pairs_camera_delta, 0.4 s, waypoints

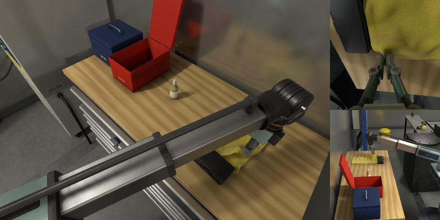R 269 135 599, -16 73 67, 74 -36 57, 5. Base. Camera 624, 3 -63 -77

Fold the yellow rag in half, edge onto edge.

position x=-16 y=-51 z=+4 rotation rx=+4.6 ry=+3.1 rz=-2.4 grip=-1 | base forward=-1 left=+0 turn_left=+0.0
